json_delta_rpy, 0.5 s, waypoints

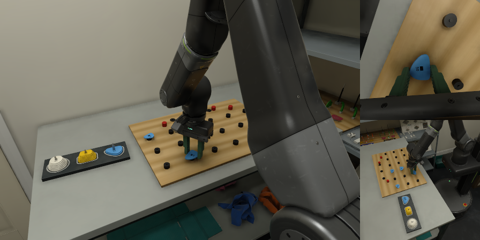R 503 -3 35, 0 0 -100, 79 61 0, 37. Base. Camera -32 250 519, 80 -31 -52, -37 -93 -2

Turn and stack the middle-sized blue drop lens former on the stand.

{"arm": {"position": {"x": 5.5, "y": 9.0, "z": 35.9}, "grip": 0.29}}
